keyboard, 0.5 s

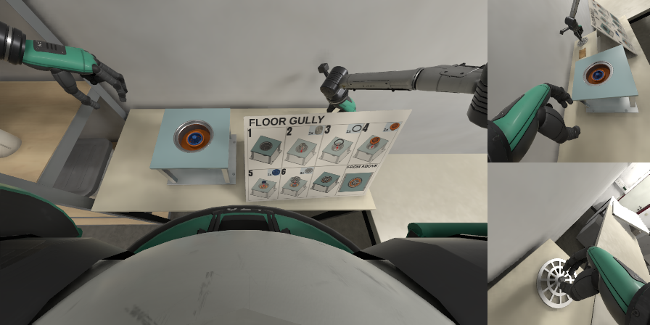R 370 529 461, 0 100 0, 99 0 16, 20, tips 15 29 125, 24 65 125, 6 65 126, -10 40 66, -21 39 60. L -341 299 319, 0 100 0, -87 0 -50, 47, tips 15 -16 125, 24 -78 125, 6 -78 125, -10 -40 66, -21 -39 60. Base. Head 0 62. Camera 572, 0 90 43, 100 0 0

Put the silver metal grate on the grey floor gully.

R> f5 z2 L> x1
